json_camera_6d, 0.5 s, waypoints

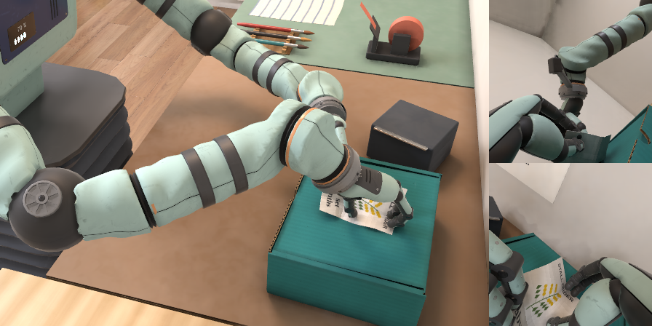R 180 72 770, 11 60 79, 98 8 -20, 40, tips 14 13 105, 17 65 105, 3 66 105. L 133 16 799, 9 93 -35, -5 35 93, 0, tips 12 -34 104, 17 -45 104, 4 -42 105. Base. Camera 642, 0 -78 -63
{"right": {"position": [0.180, 0.072, 0.770], "rotation": [0.185, -0.798, 0.574, 0.976, 0.083, -0.199], "gripper": 0.040, "thumb": [0.014, 0.013, 0.105], "index": [0.017, 0.065, 0.105], "middle": [0.003, 0.066, 0.105]}, "left": {"position": [0.133, 0.016, 0.799], "rotation": [-0.995, 0.063, -0.075, -0.048, 0.353, 0.935], "gripper": 0.000, "thumb": [0.012, -0.034, 0.104], "index": [0.017, -0.045, 0.104], "middle": [0.004, -0.042, 0.105]}, "base": [0.000, 0.000, 0.000]}

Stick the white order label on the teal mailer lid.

{"right": {"position": [0.181, 0.074, 0.771], "rotation": [0.186, -0.797, 0.575, 0.976, 0.084, -0.199], "gripper": 0.040, "thumb": [0.011, 0.013, 0.105], "index": [0.017, 0.066, 0.106], "middle": [0.004, 0.065, 0.105]}, "left": {"position": [0.133, 0.015, 0.799], "rotation": [-0.995, 0.063, -0.074, -0.047, 0.353, 0.935], "gripper": 0.000, "thumb": [0.012, -0.033, 0.104], "index": [0.017, -0.046, 0.104], "middle": [0.004, -0.043, 0.105]}, "base": [0.000, 0.000, 0.000]}
